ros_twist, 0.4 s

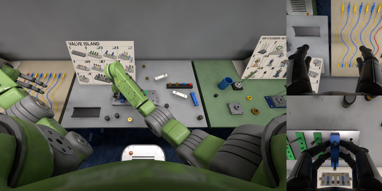R 461 138 61, 0 0 -100, -4 100 0, 20, tips 18 -16 146, 18 20 147, -18 19 147, -18 -17 147. L 402 576 252, 0 0 -100, 0 100 0, 126, tips 18 74 147, 18 -74 147, -18 -74 147, -18 74 147. Base. Head 0 62. Camera 97 3 756, 47 0 -88, 0 -100 0

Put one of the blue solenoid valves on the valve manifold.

right_twist: {linear: {x: 0.005, y: -0.022, z: 0.119}, angular: {x: 0.00, y: 0.00, z: 0.00}}
right_gripper: {position: 0.034}
right_thumb: {thumb_x: 0.000, thumb_y: -0.019, thumb_z: 0.002}
right_index: {index_x: 0.000, index_y: 0.016, index_z: 0.000}
right_middle: {middle_x: 0.000, middle_y: 0.016, middle_z: 0.000}
right_ring: {ring_x: 0.000, ring_y: -0.021, ring_z: 0.000}
left_twist: {linear: {x: 0.000, y: 0.000, z: 0.000}, angular: {x: 0.00, y: 0.00, z: 0.00}}
left_gripper: {position: 0.126}
left_thumb: {thumb_x: 0.000, thumb_y: 0.000, thumb_z: 0.000}
left_index: {index_x: 0.000, index_y: 0.000, index_z: 0.000}
left_middle: {middle_x: 0.000, middle_y: 0.000, middle_z: 0.000}
left_ring: {ring_x: 0.000, ring_y: 0.000, ring_z: 0.000}
cmd_vel: {linear: {x: 0.000, y: 0.000}, angular: {z: 0.000}}
head: {pan: 0.00, tilt: 0.00}
